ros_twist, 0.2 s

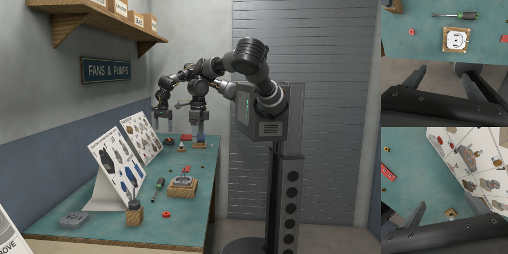R 554 -299 988, 0 0 -100, 77 -63 0, 94. L 417 325 1068, 0 0 -100, -38 -92 0, 85. Base. Camera 573 1539 1344, -10 -98 -19, -99 10 0

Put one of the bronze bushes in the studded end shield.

right_twist: {linear: {x: 0.000, y: 0.000, z: 0.000}, angular: {x: 0.00, y: 0.00, z: 0.00}}
right_gripper: {position: 0.094}
left_twist: {linear: {x: -0.043, y: -0.216, z: -0.148}, angular: {x: 0.00, y: 0.01, z: -0.60}}
left_gripper: {position: 0.073}
cmd_vel: {linear: {x: 0.000, y: 0.000}, angular: {z: 0.00}}
